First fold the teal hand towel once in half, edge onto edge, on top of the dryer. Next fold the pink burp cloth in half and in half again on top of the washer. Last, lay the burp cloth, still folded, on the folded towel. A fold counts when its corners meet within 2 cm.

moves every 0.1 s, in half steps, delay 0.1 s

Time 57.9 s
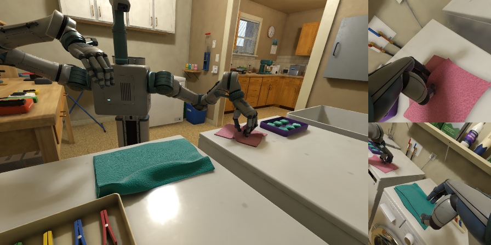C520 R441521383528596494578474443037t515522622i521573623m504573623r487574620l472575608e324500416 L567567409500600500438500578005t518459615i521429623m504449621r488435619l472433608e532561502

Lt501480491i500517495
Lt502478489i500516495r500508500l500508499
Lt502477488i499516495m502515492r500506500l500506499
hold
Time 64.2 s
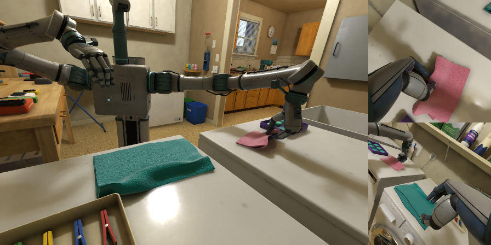C520 R441521383528596494578474443037t515522622i521573623m504573623r487574620l472575608e324500416 L584559388469579553480440577000t520455618i521436622m504448625r487453620l473450606e549524450

hold
hold
L504504493501508504500
L507506488502516508500
L509508485502518508500
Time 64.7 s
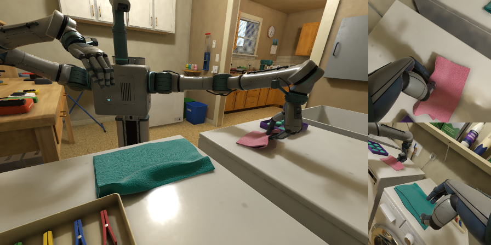C520 R441521383528596494578474443037t515522622i521573623m504573623r487574620l472575608e324500416 L584559388469579553480440577000t520455618i521436622m504448625r487453620l473450606e549524449

L509510485501520506500
L511508487501520506500
L511508487502520508500
L509508485501518506500
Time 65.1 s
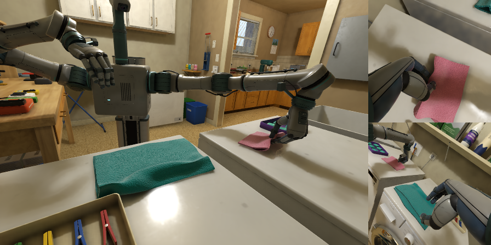C520 R441521383528596494578474443037t515522622i521573623m504573623r487574620l472575608e324500416 L587561385474576559497438579000t521455618i521436622m504448625r487453620l473450606e545522438

L507506488501514504500
L503502495500508502500e453490429
Le473496459
hold
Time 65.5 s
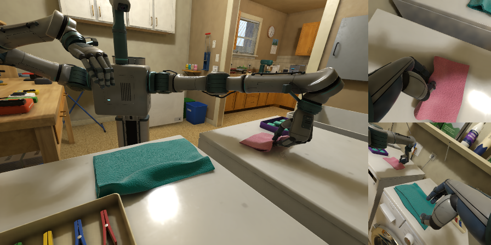C520 R441521383528596494578474443037t515522622i521573623m504573623r487574620l472575608e324500416 L588563383477575562508438578000t521455618i521436622m504448625r487453620l473450606e537521423

hold
L500500500500500500500
hold
hold
Lt499478487i500516495m501515492r500498500l499499500
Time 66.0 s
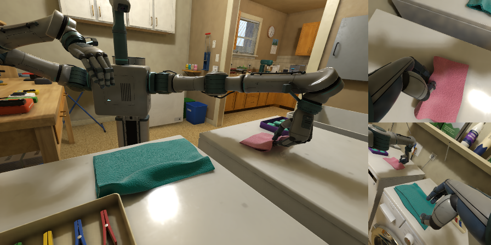C520 R441521383528596494578474443037t515522622i521573623m504573623r487574620l472575608e324500416 L588562383477575562508438578000t521455618i521436622m504448625r487453620l473450606e536521421

Lt497491495i500509498m500504495r500495500l498492502
Lt495510503i500499501m500490499r499482500l499486502
Lt494518505i500495501m500486499r500482500l500483501
Lt493521504m501486499l501489500
Lt497514502m500489498r501492499l500491500
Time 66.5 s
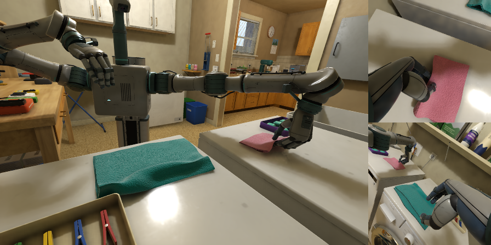C520 R441521383528596494578474443037t515522622i521573623m504573623r487574620l472575608e324500416 L588562383477575562508438578010t518462620i521435623m504440624r487438620l471437608e536521421

Lt499505501m500496499l501495500
Lt500500501
Lt500498500r500499500
hold
Ll499499500
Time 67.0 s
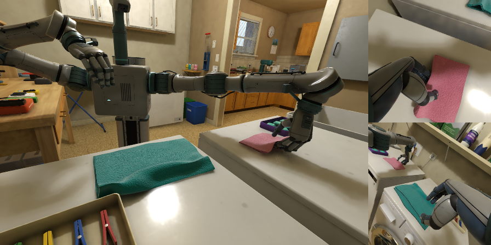C520 R441521383528596494578474443037t515522622i521573623m504573623r487574620l472575608e324500416 L588562383477575562508438578028t515474622i521431623m504431623r488430619l473428608e536521421

hold
L503498497498500499500e514498521
L504492491492498494500e539500556
L507486488489494488500
L509478487483492484500
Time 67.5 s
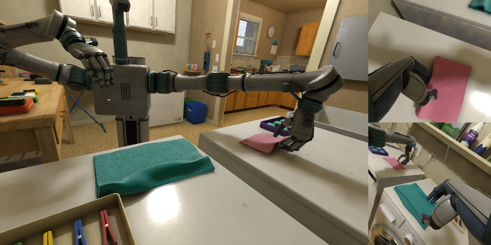C520 R441521383528596494578474443037t515522622i521573623m504573623r487574620l472575608e324500416 L589562381478577560506439579028t515474622i521431623m504431623r488430619l472427608e540521427

L511474487479488481500
L511472495477484481500
L511472503478482485500
L510470514476482487500
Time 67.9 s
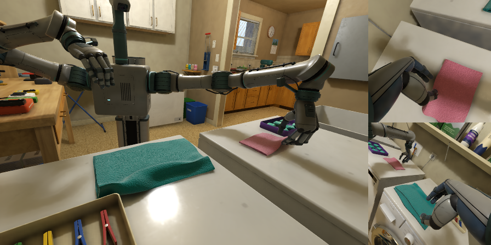C520 R441521383528596494578474443037t515522622i521573623m504573623r487574620l472575608e324500416 L592556379485588545489453587028t515474622i521431623m504431623r488430619l472427608e547521442

L507468521476482487500
L506466532476480487500
L503468538477480489500
L504472542477478489500
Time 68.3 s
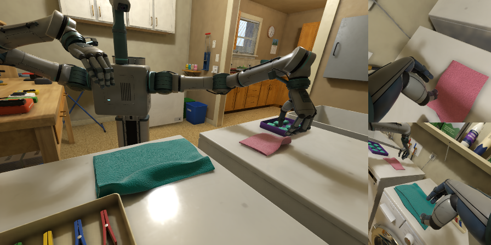C520 R441521383528596495578474443037t515522622i521573623m504573623r487574620l472575608e324500416 L593549384489595528472470591028t515474622i521431623m504431623r488430619l472427608e550525458

L504480542479478489500
L506490542483476490500
L508496541485474489500
L510504539485472491500
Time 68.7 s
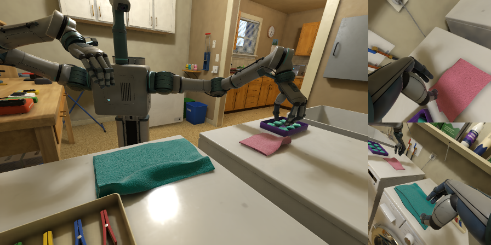C520 R441521383528596494578474443037t515522622i521573623m504573623r487574620l472575608e324500416 L595546392494599512454487588028t515474622i521431623m504431623r488430619l472427608e550532474

L512510538488472493500
L514516540490470494500e485514553
L511518536491472496500e485516545
L506512523495482497500e490514525
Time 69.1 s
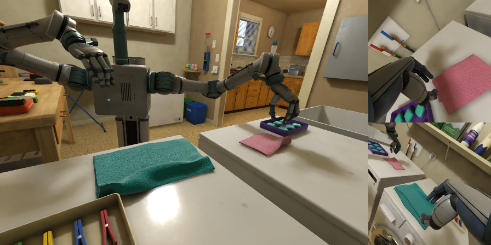C520 R441521383528596494578474443037t515522622i521573623m504573623r487574620l472575608e324500416 L597548401498600502435497576028t515474622i521431623m504431623r488430619l472427608e547537486

Le496504509
hold
hold
L483502488500504500500t500502500i500498500m500498500r500498500l501499500
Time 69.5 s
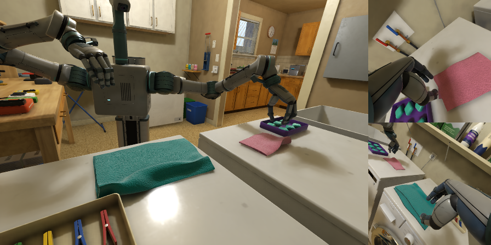C520 R441521383528596494578474443037t515522622i521573623m504573623r487574620l472575608e324500416 L598549403499600501431499572028t515474622i521431623m504431623r488430619l472427608e546538489

L463506474500508500500
L455510468500508500500
L457514469500508500500
L462520472500508500500
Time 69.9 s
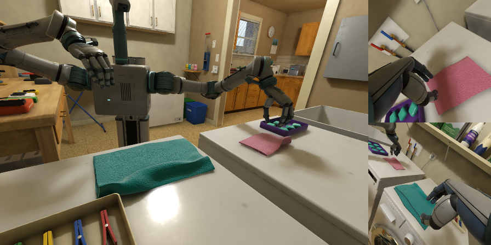C520 R441521383528596494578474443037t515522622i521573623m504573623r487574620l472575608e324500416 L591551397499600501434499575032t515475622i521429623m504429623r488428619l473427608e546538489

L467524475500508502500
L475530482500506502500
L480534486500504500500
L487534491
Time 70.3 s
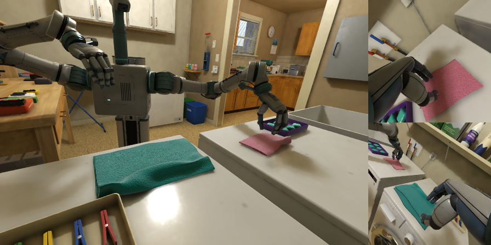C520 R441521383528596494578474443037t515522622i521573623m504573623r487574620l472575608e324500416 L585556393499600501438499578032t515475622i521429623m504429623r488428619l473427608e546538489

L495530495500502500500
L498518499
hold
L500500500
